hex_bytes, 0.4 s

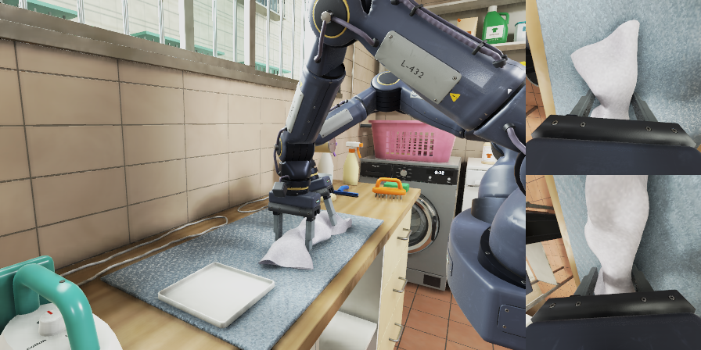R 164 277 833, 32 93 -19, -80 37 48, 58. L 73 281 706, 0 100 1, -86 0 52, 67. Base. Camera 305, 0 17 99, 100 -1 0

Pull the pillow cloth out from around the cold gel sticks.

7FE8817C45C48078022387F97F67E9800800800466800800800
